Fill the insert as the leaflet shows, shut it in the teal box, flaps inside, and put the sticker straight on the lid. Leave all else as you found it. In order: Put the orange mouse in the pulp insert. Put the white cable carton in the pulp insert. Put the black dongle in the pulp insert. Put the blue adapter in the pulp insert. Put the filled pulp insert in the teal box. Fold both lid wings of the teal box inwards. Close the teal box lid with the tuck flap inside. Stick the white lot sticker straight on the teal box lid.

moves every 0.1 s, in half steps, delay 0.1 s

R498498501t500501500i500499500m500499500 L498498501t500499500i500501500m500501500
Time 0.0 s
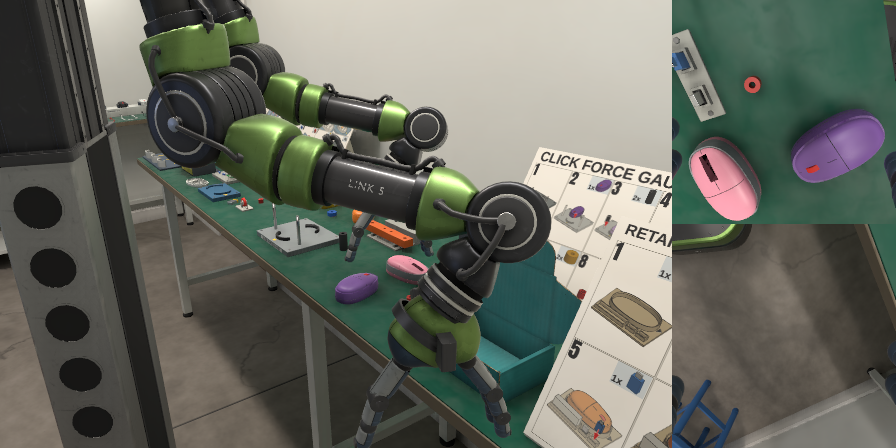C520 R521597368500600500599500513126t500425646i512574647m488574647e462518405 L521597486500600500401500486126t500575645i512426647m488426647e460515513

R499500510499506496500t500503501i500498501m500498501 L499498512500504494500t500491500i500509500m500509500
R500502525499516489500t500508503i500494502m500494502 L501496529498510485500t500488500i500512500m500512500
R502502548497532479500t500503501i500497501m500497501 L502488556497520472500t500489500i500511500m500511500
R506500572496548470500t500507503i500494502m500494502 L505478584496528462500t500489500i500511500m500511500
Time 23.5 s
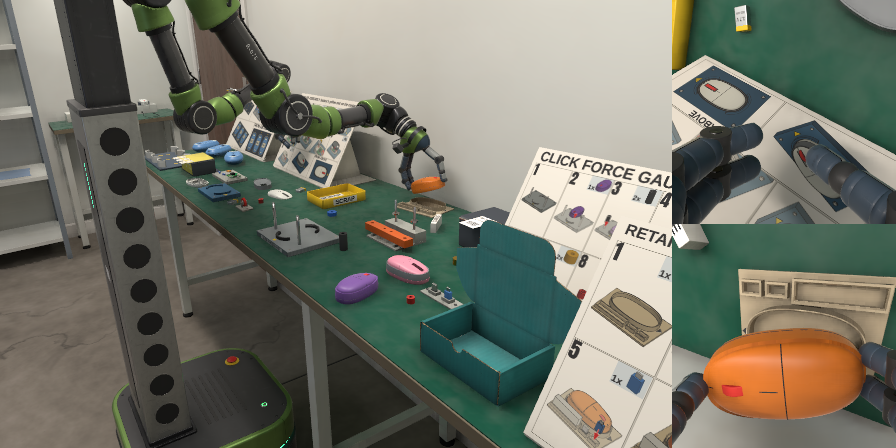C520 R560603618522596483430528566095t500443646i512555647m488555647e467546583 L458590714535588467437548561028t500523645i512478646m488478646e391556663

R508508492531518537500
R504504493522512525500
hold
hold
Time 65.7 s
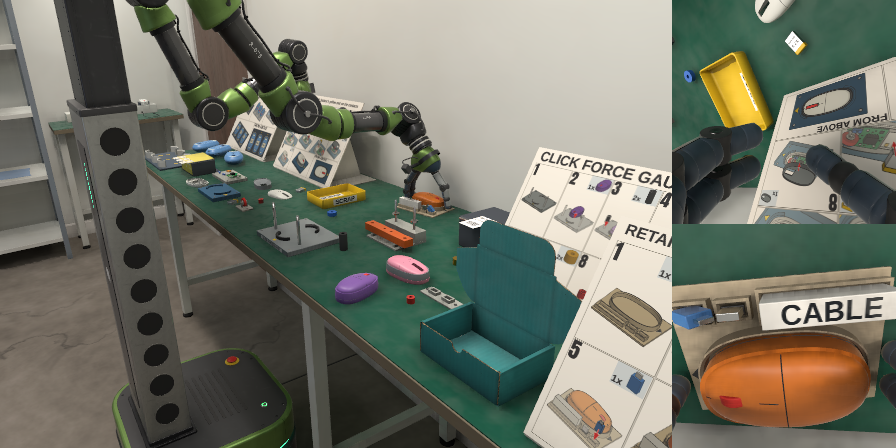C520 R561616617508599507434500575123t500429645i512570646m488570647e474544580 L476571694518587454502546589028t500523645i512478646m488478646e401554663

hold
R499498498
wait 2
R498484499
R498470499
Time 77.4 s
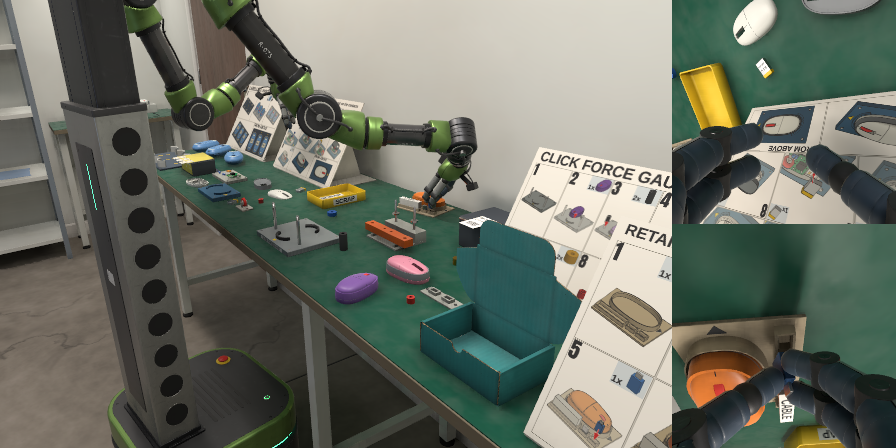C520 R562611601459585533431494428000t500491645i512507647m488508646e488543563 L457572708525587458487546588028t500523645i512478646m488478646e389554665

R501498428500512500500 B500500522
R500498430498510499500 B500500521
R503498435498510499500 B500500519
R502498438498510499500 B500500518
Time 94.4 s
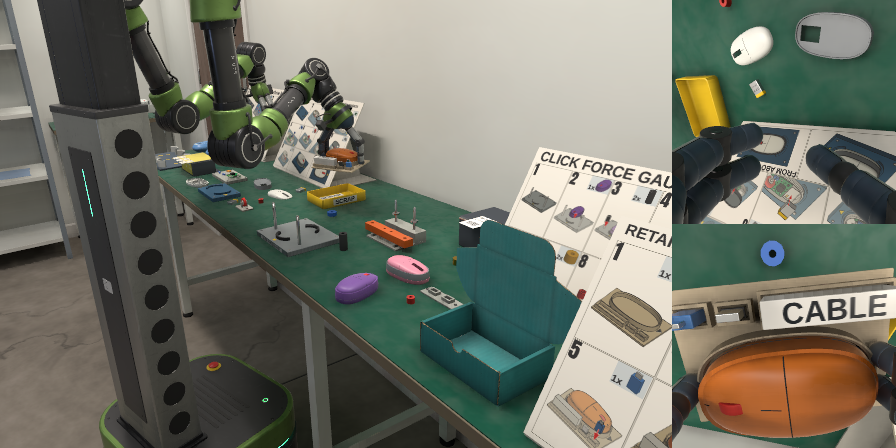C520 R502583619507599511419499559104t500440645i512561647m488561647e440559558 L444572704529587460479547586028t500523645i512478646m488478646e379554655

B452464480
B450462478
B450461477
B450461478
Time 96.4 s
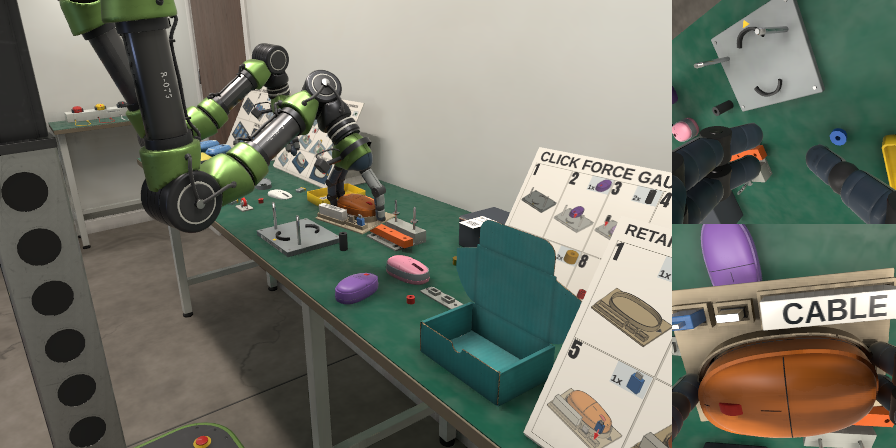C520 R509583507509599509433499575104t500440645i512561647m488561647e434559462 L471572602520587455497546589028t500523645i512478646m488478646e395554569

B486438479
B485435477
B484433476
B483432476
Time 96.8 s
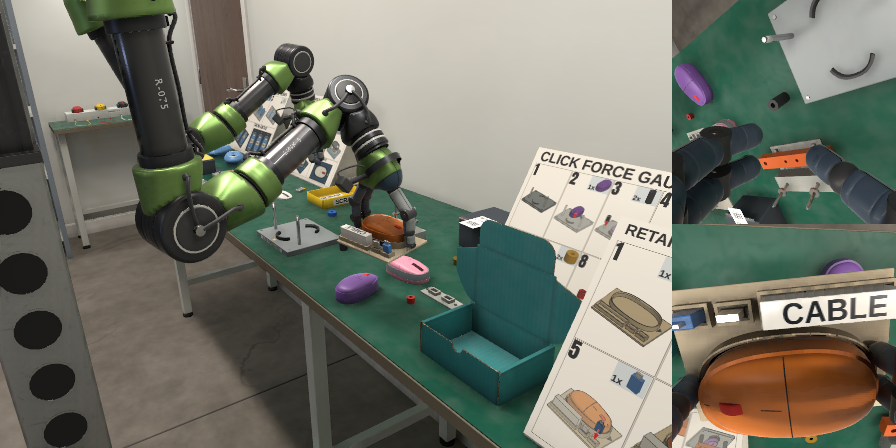C520 R520583472510599509439499579104t500440645i512561647m488561647e441559433 L488572569517587454503546589028t500523645i512478646m488478646e410554543

B483432477
B484432477
B484433477
B484436477
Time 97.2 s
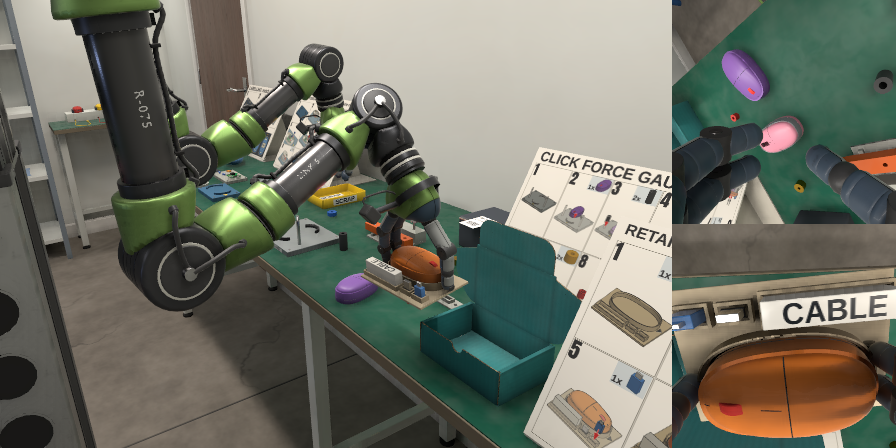C520 R527583438510599508444499583104t500440645i512561647m488561647e447559400 L501572537514587453509546588028t500523645i512478646m488478646e424554511

B485439479
B487443480
B488448482
B489453483
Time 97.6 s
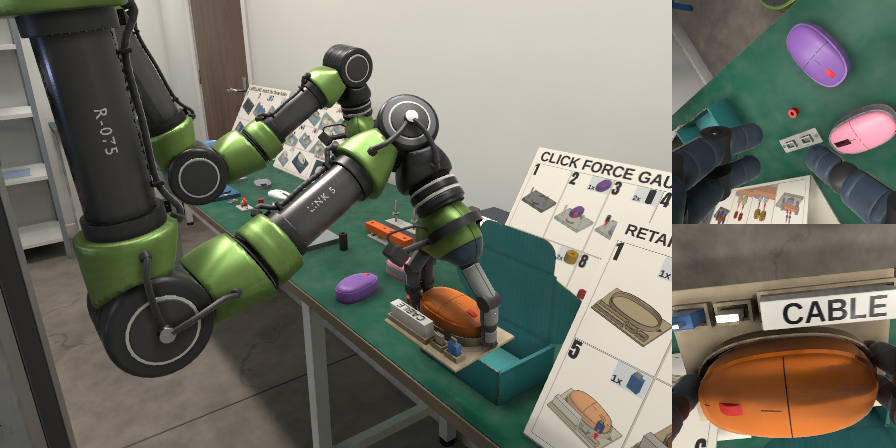C520 R534583398511599508450499587104t500440645i512561647m488561647e451559369 L515571499510587452515546588028t500523645i512478646m488478646e435554483

B490458485
B492465488
B494472491
B495479493
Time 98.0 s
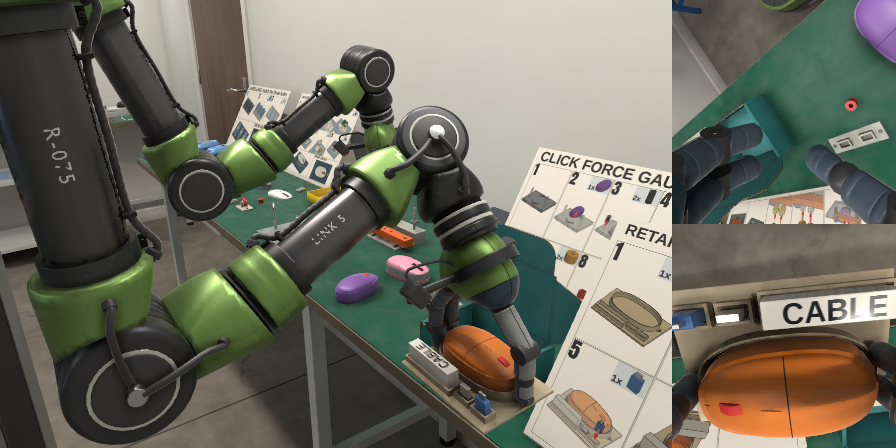C520 R536583375511599507454499589104t500440645i512561647m488561647e452559349 L521571477508587452519546587028t500523645i512478646m488478646e441554463

B497487495
hold
hold
hold
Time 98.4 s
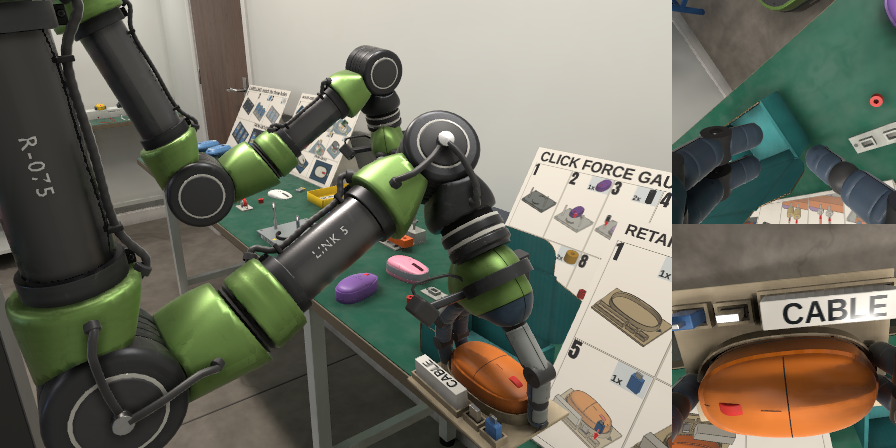C520 R536583369511599507455499589104t500440645i512561647m488561647e452559342 L523571471508587452520546587028t500523645i512478646m488478646e443554456

hold
hold
hold
R498504514
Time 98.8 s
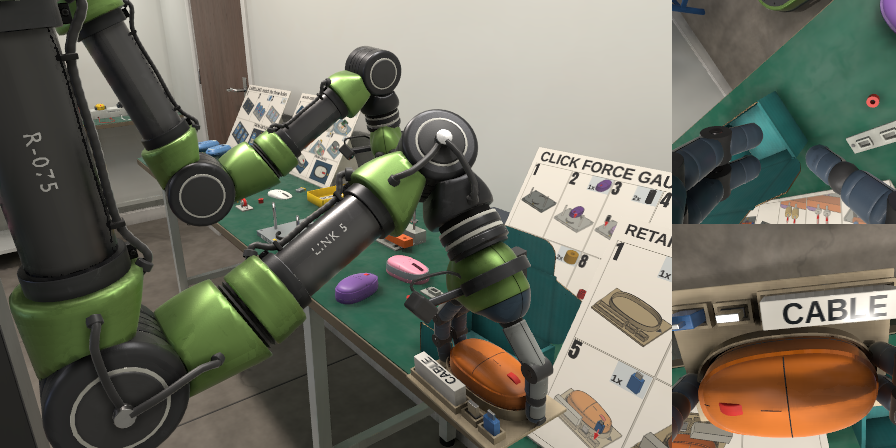C520 R536583370511599507455499589104t500440645i512561647m488561647e452559342 L523572472508587452520546586028t500523645i512478646m488478646e443554456

R500510537500498500500
R500520568500496500500
R500528593500494500500
R498536615501492498500
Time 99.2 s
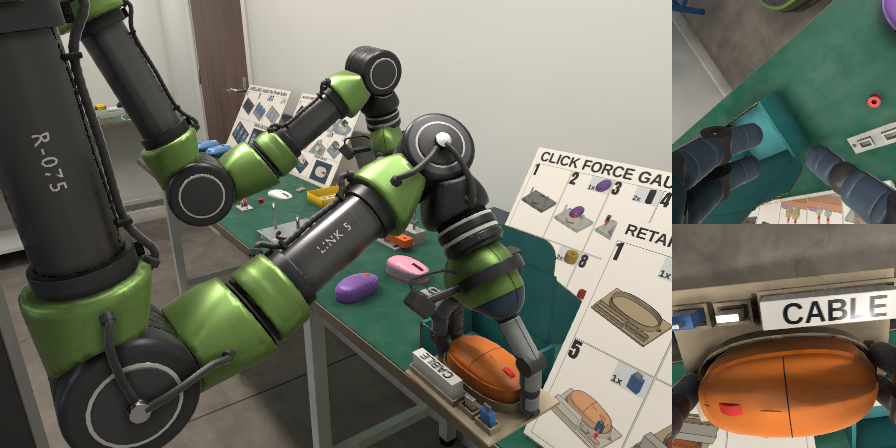C520 R536586377511599507454499589104t500440645i512561647m488561647e454559343 L523572471508587452520546586028t500523645i512478646m488478646e443554456

R497540628500492500500
R497540634500492500500
R499540636
R499536628499496502500
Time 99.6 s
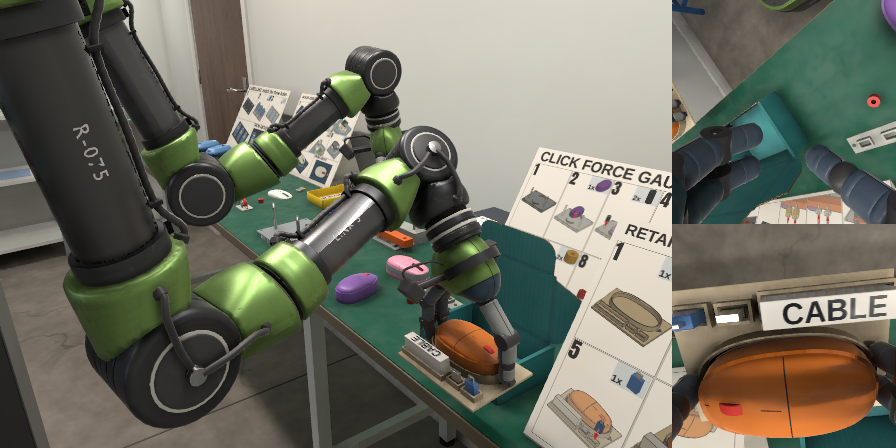C520 R537593397511599506450500587104t500440645i512561647m488561647e460558350 L523572471508587452520546586028t500523645i512478646m488478646e443554456

R498530615499496502500
R497520590
R495514565499498502500
R497506536
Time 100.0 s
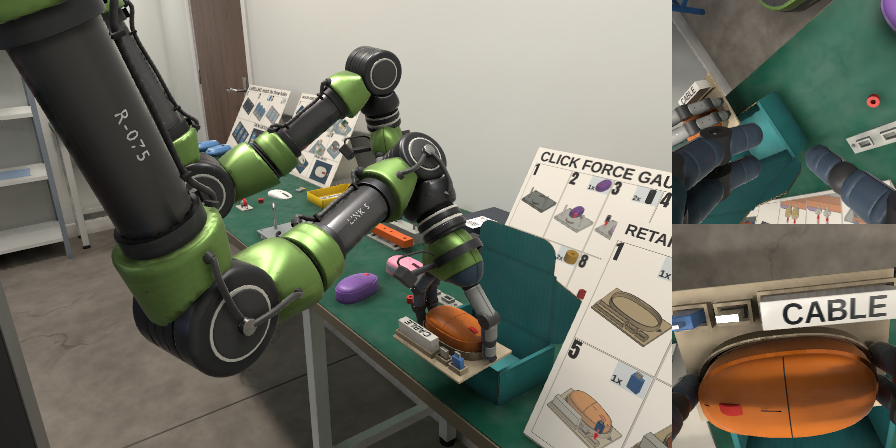C520 R537598416510599506448500586104t500440645i512561647m488561647e467555361 L523572472508587452520546586028t500523645i512478646m488478646e443554456

R498502516
hold
R498498499502500501500i500490501m500485502
hold
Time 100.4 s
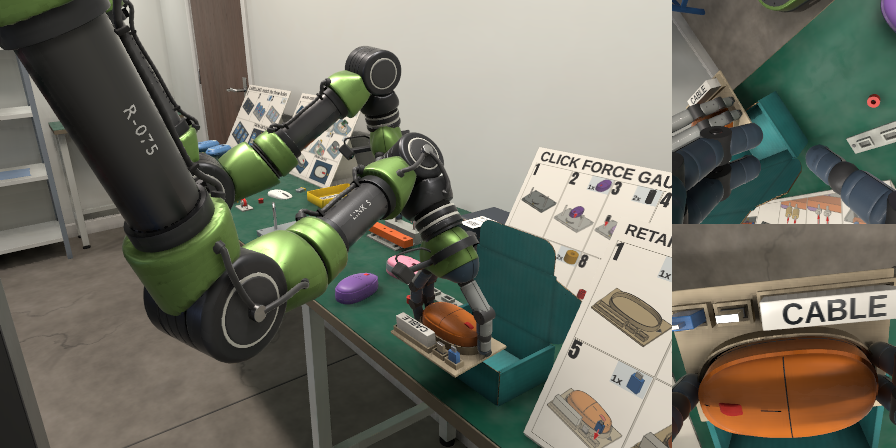C520 R537598419509599505448500585104t500440645i512561647m488561647e469554364 L523572472508587452520546586028t500523645i512478646m488478646e443554456

hold
R512500507 L507486506501506496500
R530500518 L517472515503514495500
R553498533 L532452527506526491500
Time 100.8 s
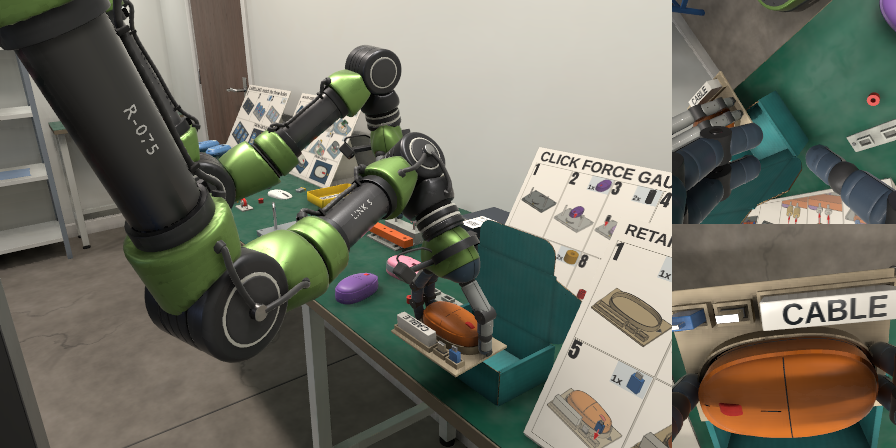C520 R537598419509599506448500585104t500440645i512561646m488561647e469554365 L523571472508587452521546586028t500523645i512478646m488478646e443554456

R571500544500502500500 L544438537507536489500
R578506548 L554420545507546488500
R574514547 L559408551509550488500
R551530532 L556408548509548490500
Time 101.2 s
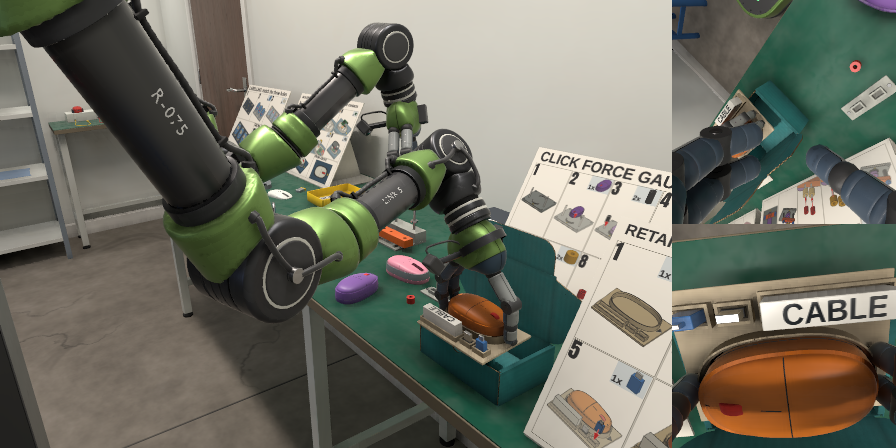C520 R548599426509599506449500586104t500440645i512561646m488561647e477549373 L530562477504588453538542582028t500523645i512478646m488478646e452549460

R529544516 L549416542508542492500
R511554505 L535432530506532493500
R502554501 L526450519504524493500
R498554499 L514470510503514497500
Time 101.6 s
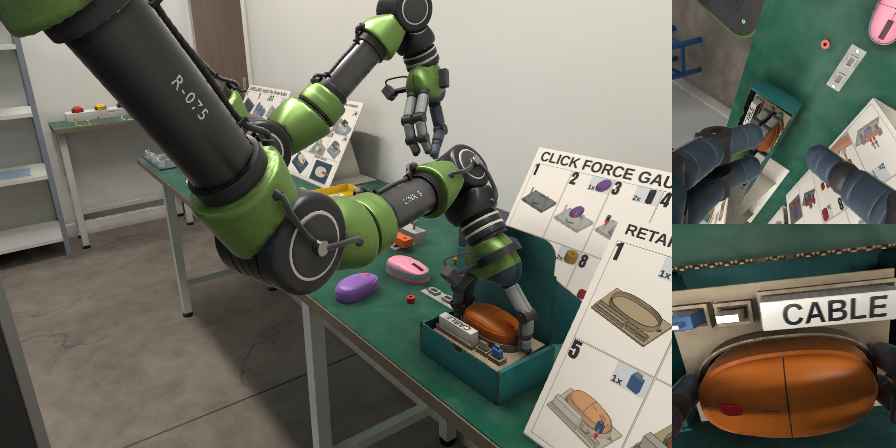C520 R555606430509599505449500586104t500440645i512561646m488561647e483545378 L538549485497590457560536572028t500523645i512478646m488478646e464541467

R496552501
R487542509
R476526519
R468512529
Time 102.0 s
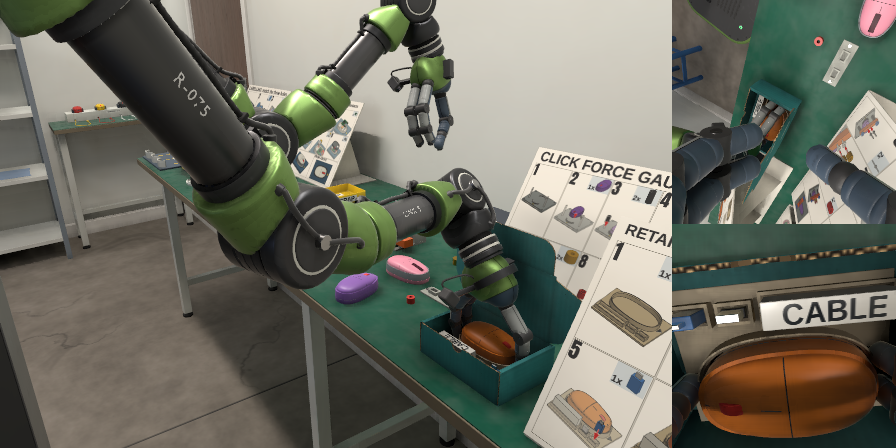C520 R554615431509599506449500586104t500440645i512561646m488561647e484544379 L540545486496591458565534568028t500523645i512478646m488478646e467538469

R460504533
R457502536
R457500538
R457500538
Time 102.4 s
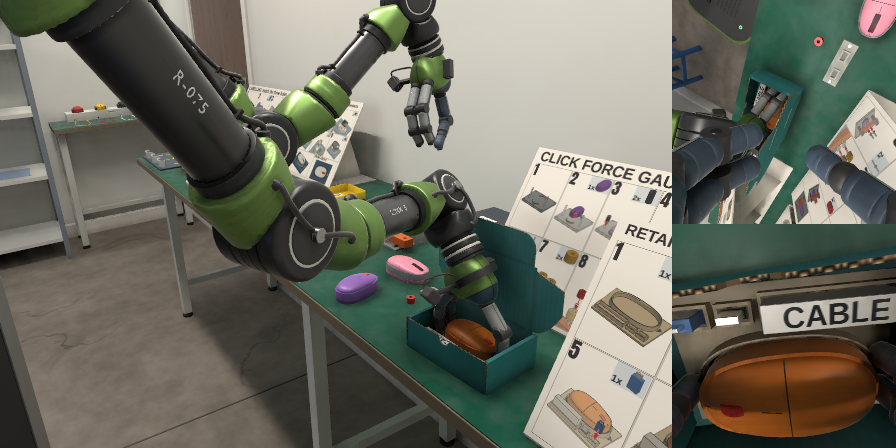C520 R548616437509599506449499586104t500440645i512561646m488562647e482543382 L540545486496591458565534568028t500523645i512478646m488478646e467538469

R459500539
R457500538
R457500538
R460500535
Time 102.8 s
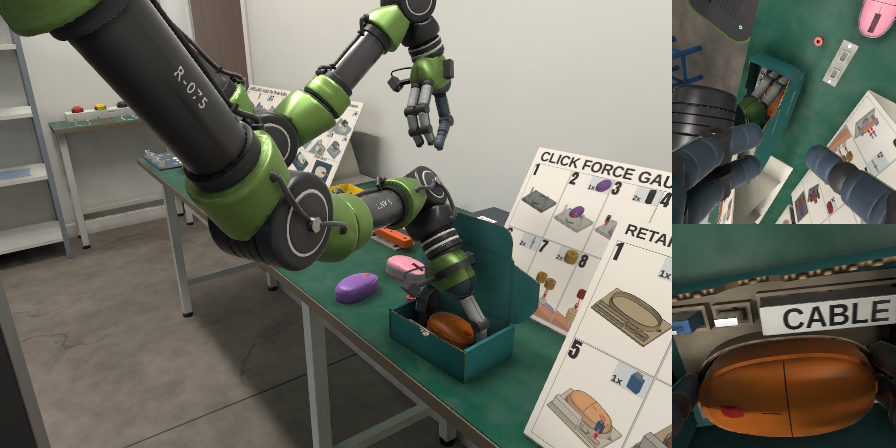C520 R541617444509599506449499586104t500440645i512561646m488561647e480542385 L540545486496591458564534568028t500523645i512478646m488478646e467538469

R467500531
R478500519
R487500509
hold
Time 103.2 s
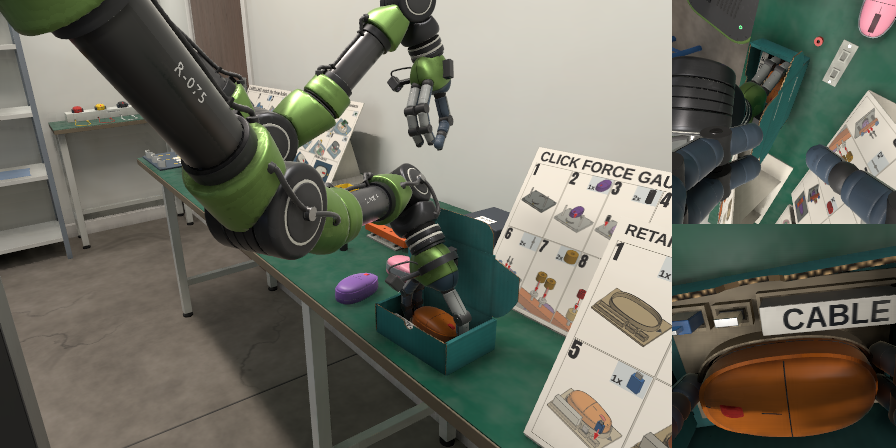C520 R537617448509599506449499586104t500440645i512561646m488561647e479541388 L540545486496591458564534568028t500523645i512478646m488478646e467539469

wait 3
Rt500508501i500495501m500492501
Rt500501500i500501500m500501500
Rt500498500i500502500m500502500
Rt500497500i500503500m500503500
Rt500496500i500504500m500503500
Ri500504500m500503500
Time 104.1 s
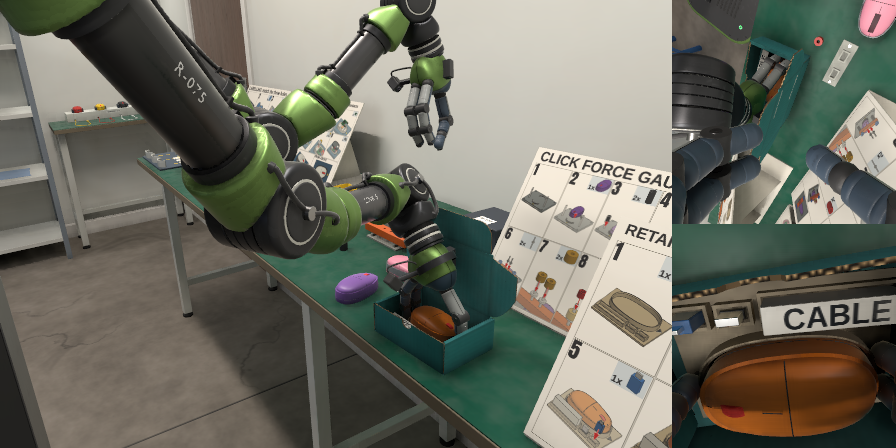C520 R536617449509599506449499586107t500438645i512562646m488564647e479541389 L540545486496591458564534568028t500523645i512478646m488478646e467539469

Ri500504500m500499500
Ri500504499
Ri500504499
Ri500504499
R498490499
R498474499i500504499
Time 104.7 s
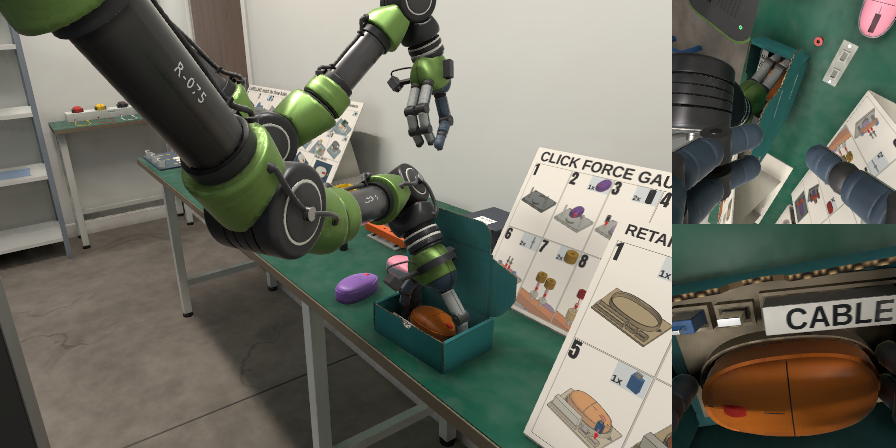C520 R536617449509599506449499586113t500435645i512566646m488565647e479541389 L540545486496591458564534568028t500523645i512478646m488478646e467538469

R499448498 L497504495
R501424496 L492514490
R501404490500496500500 L486532482
R503392480499488504500t500498500i500499500 L482550473
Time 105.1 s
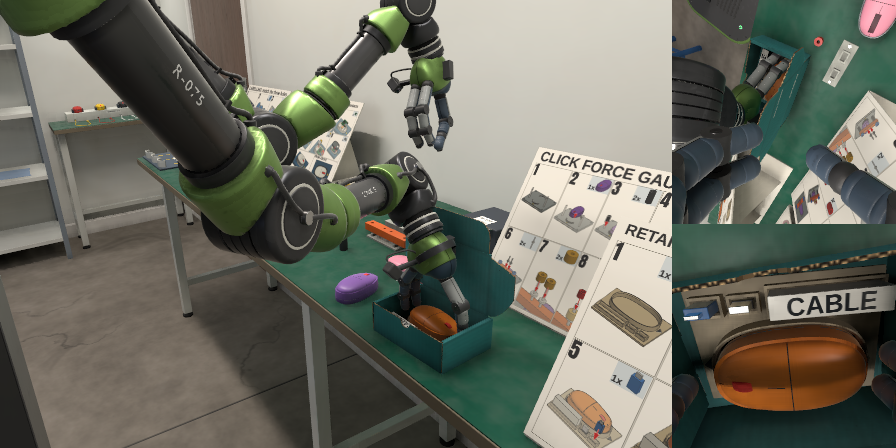C520 R536610449509599506449500586114t500435645i512569646m488565647e478542387 L540546486496591458564534568028t500523645i512478646m488478646e466539468

R505386464500472508500i500497500 L478568465
R508384446501456513500t500499500i500497501 L476584458
R514386440502442515500i500498501 L474586458
R520390441504436518500 L475580462
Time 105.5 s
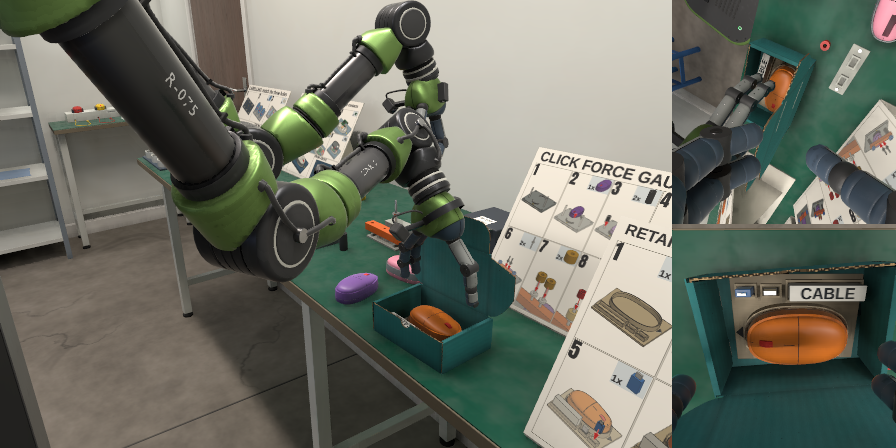C520 R537592445505600507438497579115t500433645i512567646m488565647e477545382 L537556482496591458564534568028t500523645i512478646m488478646e460544464

R526402449506434516500i500499500 L479564470
R534416459510432517500i500499500 L485550477
R542438468512432516500 L490532485
R550456476516434517500m500501500
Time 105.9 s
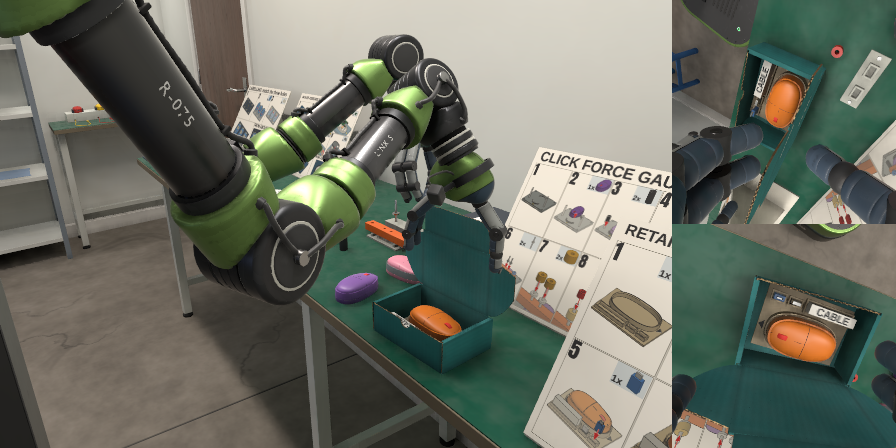C520 R541576436492599510415488551114t500434645i512565646m488565647e479547377 L534568476496591458565534568028t500523645i512478646m488478646e452549460

R557472480519434515500
R562484485523436516500
R562494485524436517500
R561500487524440517500
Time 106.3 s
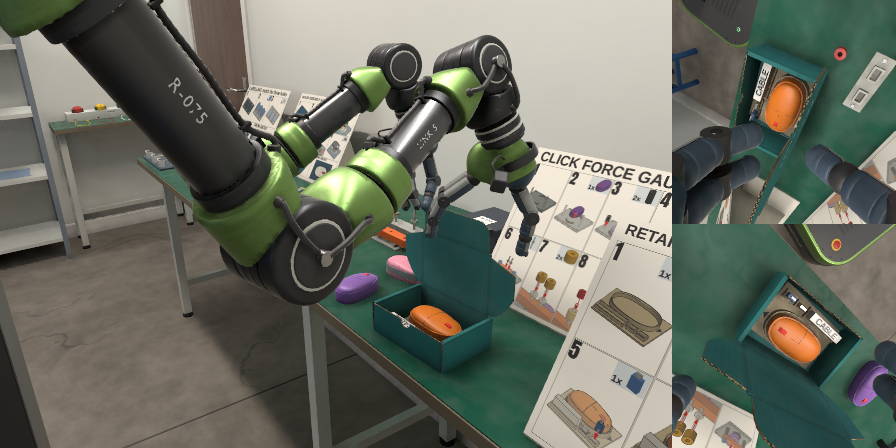C520 R549570433477596514404475514115t500434645i512565646m488566647e486545374 L533570476496591458565534568028t500523645i512478646m488478646e451550459

R553502489521448514500
R539502492518458511500
R524502494512472507500
hold
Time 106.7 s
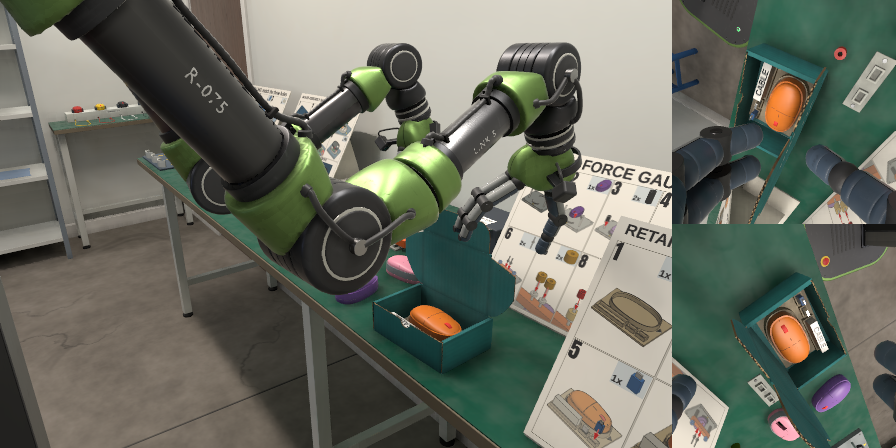C520 R558570432464592516408467481115t500434645i512565646m488566647e495541372 L533570476496591458564534568028t500523645i512478646m488478646e451550459

hold
hold
R499498498500500500500
hold
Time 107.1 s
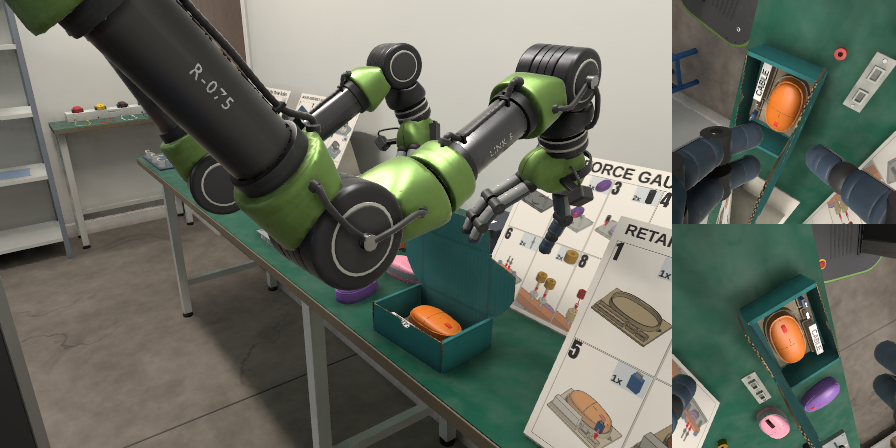C520 R560571431461591516410466474115t500434645i512565646m488566647e496540372 L533570476496591458564534568028t500523645i512478646m488478646e451550459

R499500498t500505500i500495500m500496500 L498502499
R499510502500494500500t500513500i500488500m500488500 L496512499
R498524506500488500500t500513500i500488500m500488500 L492526500500502500500
R497544512500480500500t500513500i500488500m500488500 L487544501500504500500
R496560514500476500500t500513500i500488500m500488500 L483560502500506500500
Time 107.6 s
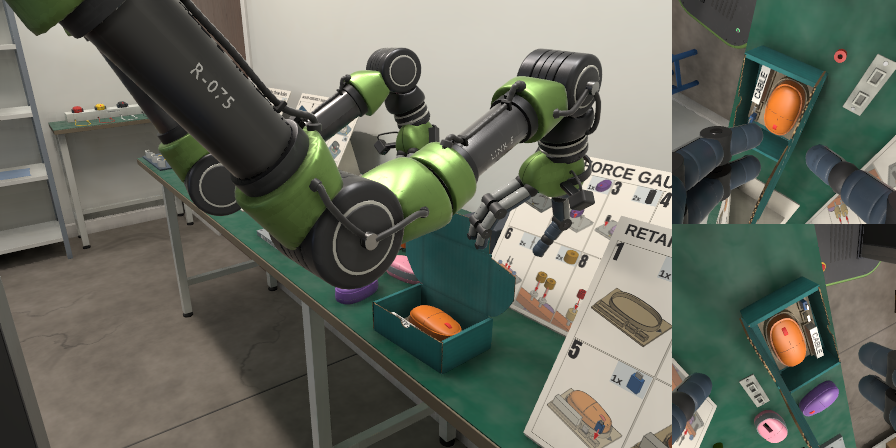C520 R560573432460591515411466470091t500446645i512554646m488555647e497540372 L532573476495591458565534568028t500523645i512478646m488478646e450551459

R497566512500478500500t500513500i500488500m500488500 L485568500500506500500
R498566506500482500500t500513500i500488500m500488500 L490566499501506498500
R499554502501488498500t500512500i500488500m500488500 L494556498501506498500
R498542499t500512500i500488500m500488500 L496542499501506498500
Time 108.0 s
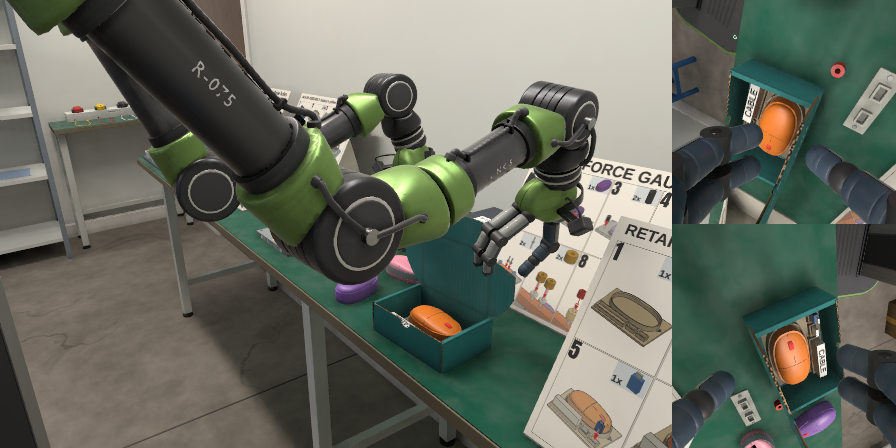C520 R560584434458590509415465460062t500461645i512540646m488541647e497540373 L531584476494591458567535566028t500523645i512478646m488478646e446552457

R499524498501496498500t500512500i500488500m500488500 L496524499
Rt500510500i500488500m500488500
Rt500505500i500495500m500494500
Rt500503500i500495500m500495500 L499500498
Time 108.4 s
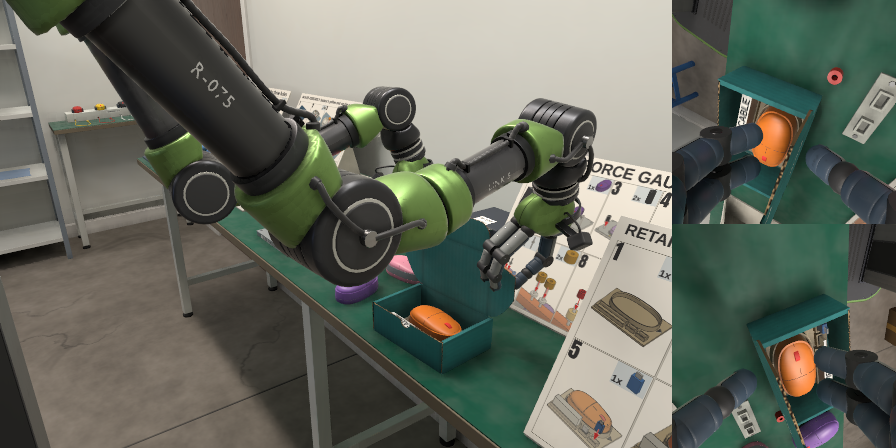C520 R560588434459591508416466457034t500475645i512526647m488527647e496540373 L530588476494591459569534564028t500523645i512478646m488478646e444553457

Ri500499500m500499500
Rt500506499i500495499m500496499
Rt500501500i500499500m500499500
Rt500506498i500495499m500495499
Rt500498501i500500501m500499501
hold
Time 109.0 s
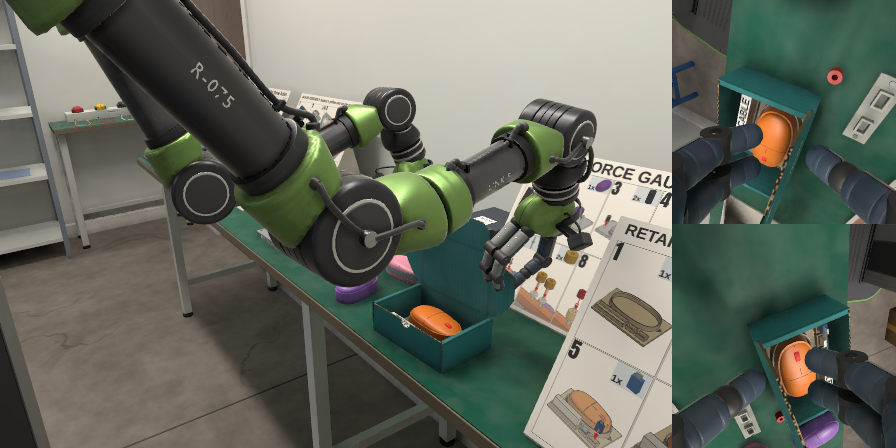C520 R560588434459591508416466457024t500480644i512521646m488522646e496540373 L530588476494591459569534564028t500523645i512478646m488478646e444553457

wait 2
Rt500505500i500495500m500495500 Lt500497500i500504500m500504500
Ri500494500m500494500 Lt500496500i500505500m500505500
Rt500506500i500494500m500494500
Rt500506500i500494500m500494500 Lt500496500i500505500m500505500
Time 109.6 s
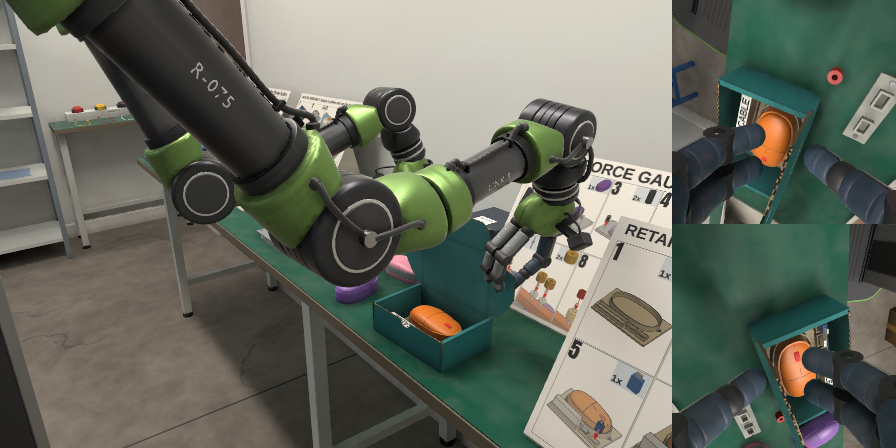C520 R560588434459591508416466457021t500481646i512519647m488519647e496540373 L530588476494591459569534564023t500521645i512481646m488481646e444553457

Rt500506500i500494500m500494500 Lt500496500i500505500m500505500
Rt500506500i500494500m500494500 Li500505500m500505500
Rt500506499i500494499m500494499 Lt500496500i500505500m500505500
Rt500506499i500494499m500494499 Lt500496500i500505500m500505500
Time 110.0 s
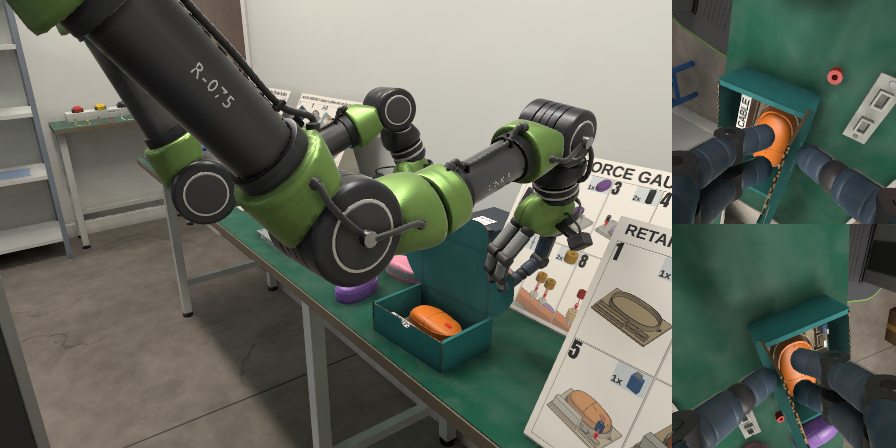C520 R560588434459591508416466457007t500487646i512512647m488512647e496540373 L530588476494591459569534564013t500516645i512486647m488486647e444553457

Rt500501500i500494500m500494500 Li500505500m500505500
Rt500502499i500499499m500498499 Lt500496501i500505500m500505500
Rt500507497i500497498m500494497 Lt500496501i500505500m500505500
Rt500512494i500494496m500492495 Lt500500499i500501500m500501500
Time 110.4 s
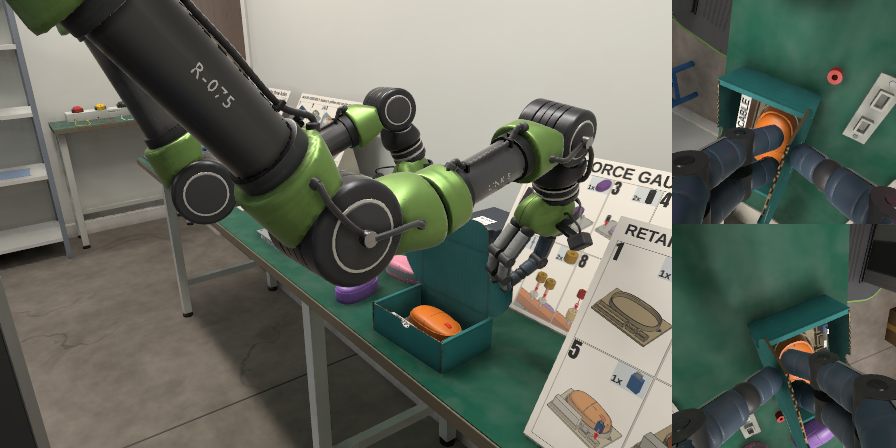C520 R560588434459591508416466457001t500490646i512506647m488509648e496540373 L530588476494591459569534564004t500512645i512492647m488491647e444553457

Rt500512494i500493496m500490495 Lt500496497i500503498m500504497
Ri500492497 Lt500492495i500506497m500508496
R497498497500502500500m500490496 L499498498500498500500t500489495i500507496m500509496
R495498497500512500500 L495498497500488500500
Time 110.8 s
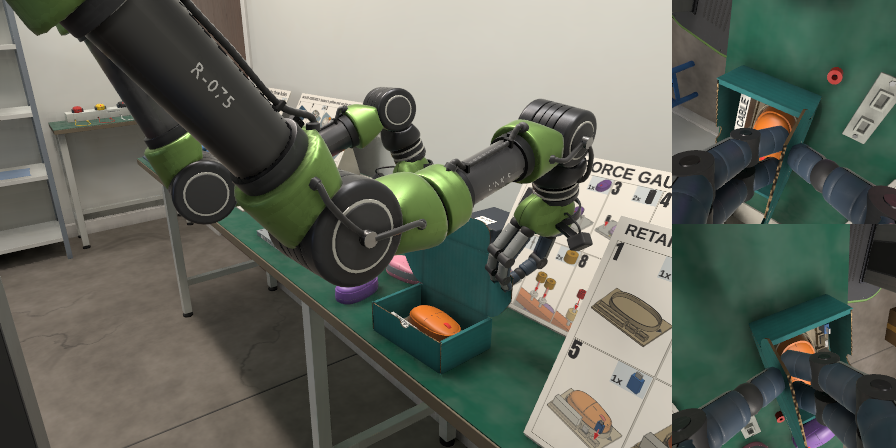C520 R560588434459591508416466457000t500492644i512506645m488508646e496540373 L530588476494591459569534564000t500511644i512495646m488493646e444553457

R491498494500524500500 L491498494500476500500i500506497m500509496
R486498492500540500500 L488498491500460500500
R482498491500550500500 L487498488500450500500
R480496490500558500500 L485498486500442500500
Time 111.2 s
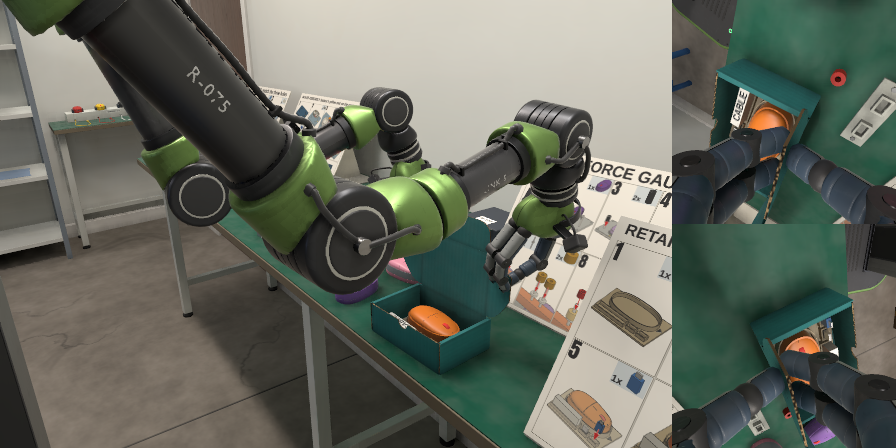C520 R559588433460591513412466467000t500492644i512506646m488508646e494542371 L530588475498591458561534571000t500509644i512496645m488493646e442554456

R481498493500562500500 L488500484500438500500
R481498495502564501500 L490500483500436500500
R480498497502564501500 L490500483500436500500
R480500499500564500500 L493498481500438500500
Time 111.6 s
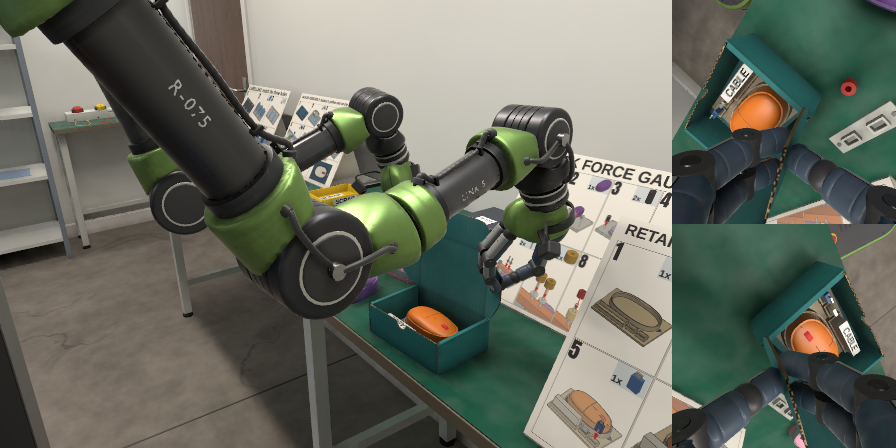C520 R556588432467591526406466498000t500492644i512505645m488508646e488546368 L528588473512591460534534588000t500509644i512496645m488493646e436556453

R481498501500562500500 L494498482500438500500
R481500501500562500500 L497498481500438500500
R481500503500562500500 L497500481500436500500
R482500504500564500500 L499500479500436500500
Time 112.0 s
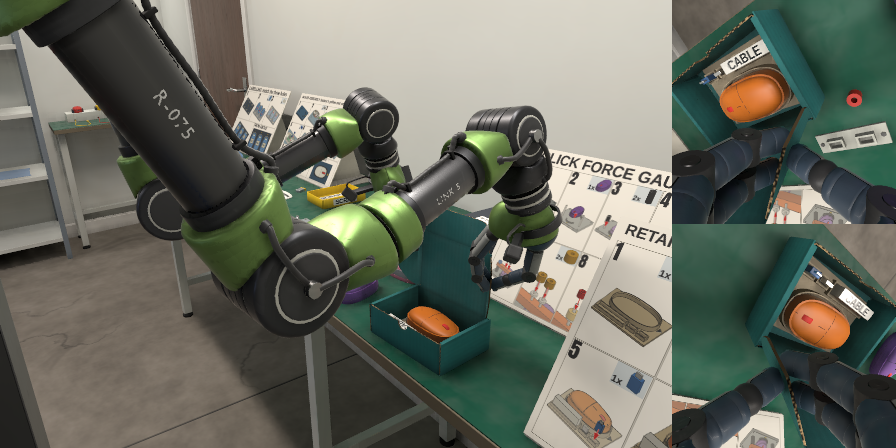C520 R554588433477591535410466528000t500492644i512505645m488508646e483549366 L527588471524591466505534594000t500509644i512496645m488494646e433557450

R482498506500564500500 L499498479500436500500
R480500505502564499500 L499500479501438498500
R478500505505562495500 L498502477502438494500
R475504502513558491500 L494504476506442485500
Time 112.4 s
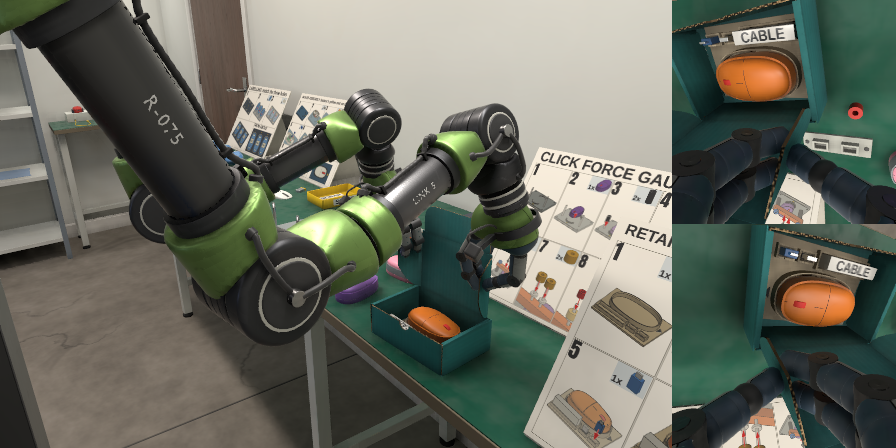C520 R551588434493591542429466561000t500492644i512505646m488508646e479551366 L527588468536591478467534588000t500509644i512496645m488494646e432557448

R472508497519552482500 L488508474512448476500
R467516491526540472500 L481516472519460466500
R465522484533528463500 L472522472524472457500
R464528480537516456500 L468528473529484452500
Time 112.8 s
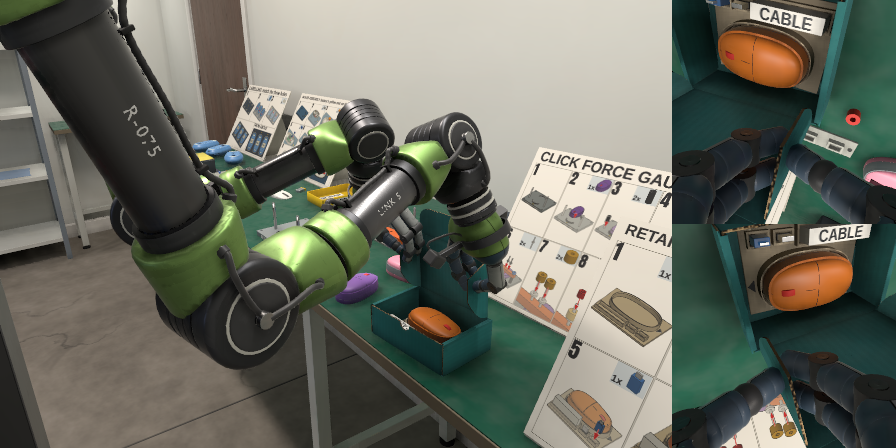C520 R547589434515586549447465577000t500492644i512505646m488508647e470555361 L526589464550586497446534577000t500509644i512496645m488494646e425558446

R466532479538506452500 L467534475532494449500t500492497i500507497
R470536480539502448500 L470540480537500448500
R474540481537498448500t500509496i500492496m500489495 L472542480537502448500
R476542483535496447500 L476546483538504450500
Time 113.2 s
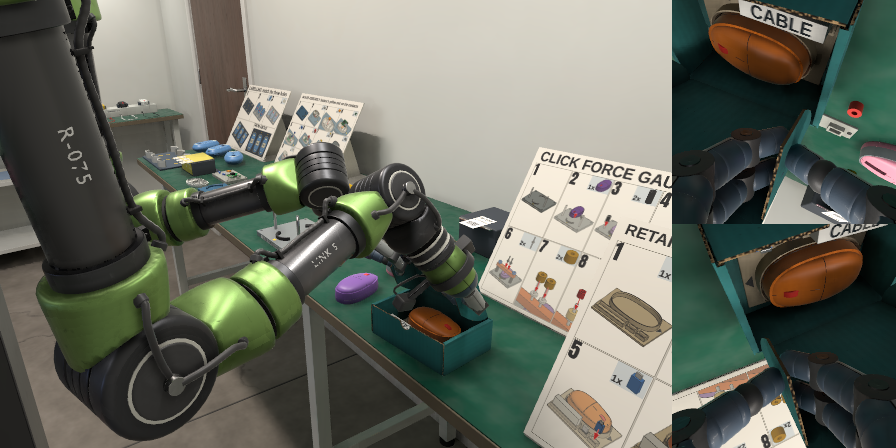C520 R543594431539568562443465574000t500493644i512505646m488508647e454559346 L522594461572568515450535579000t500509643i512496645m488493646e405559445

R477542484532494449500 L477544486535506453500t500493498m500511495
R480536489528494458500 L483540487531508461500
R484528492521494466500 L486532490525506469500
R489518495513496481500 L493522494515504481500
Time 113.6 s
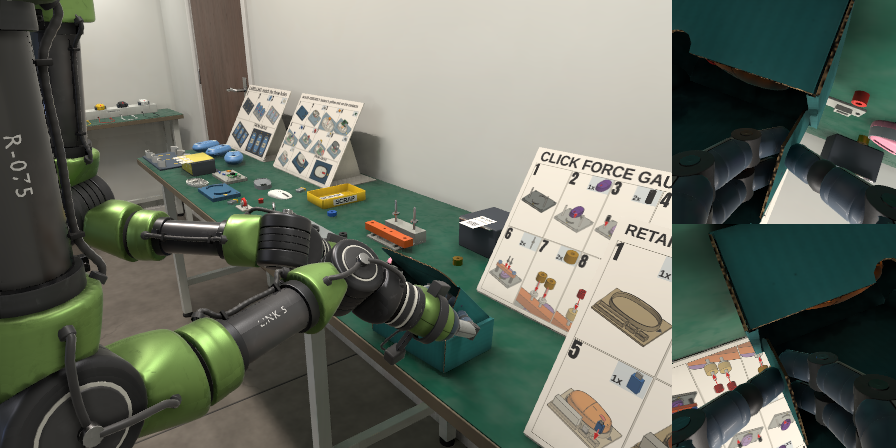C520 R540600429554542573432470567000t500492644i512505645m488508647e444559334 L519599459587542525460530587000t500509644i512496645m488492646e394557449

hold
L499506498
R496500499502500499500
L498502499500502500500
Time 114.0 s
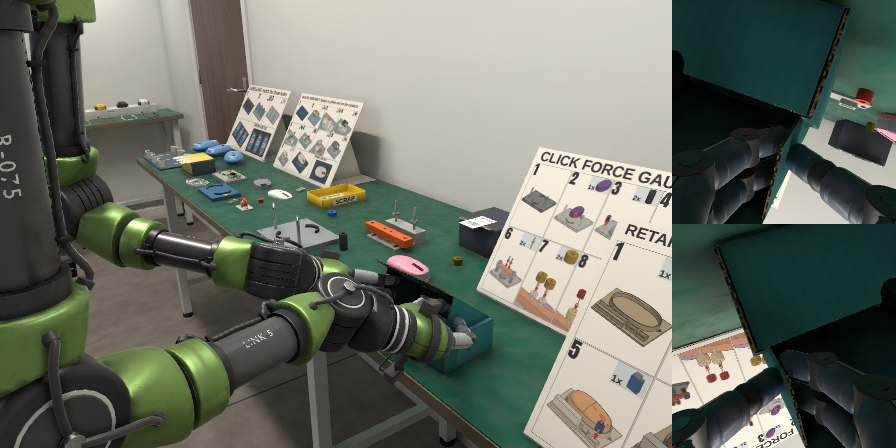C520 R539602428556533576429472564000t500492644i512505645m488508646e442558332 L518602458591533526464528589000t500509644i512495645m488493646e393557450

hold
hold
hold
Lt500496499i500504498m500505498
